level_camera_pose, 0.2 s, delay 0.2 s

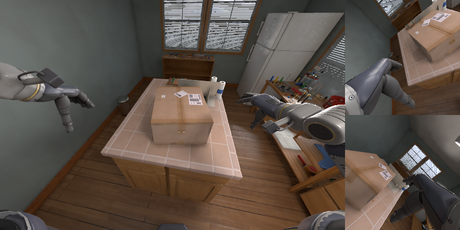R 306 310 363, 1 88 47, -23 -46 86, 96, tips 15 -12 123, 21 106 124, 4 106 125, -13 107 122, -28 104 102. L -309 259 290, 0 100 0, 0 0 -100, 96, tips 15 12 123, 21 -106 124, 4 -106 125, -13 -107 122, -28 -104 102. Base. Head 0 41. Camera 1672, 0 66 75, 100 0 0
R576577341501588547477454586096t500500500i500500500m500500500r500500500l500500500 L423565322500600500500500400096t500500500i500500500m500500500r500500500l500500500 B500500500 E500500

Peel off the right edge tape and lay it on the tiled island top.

R576582337492590543482457588096
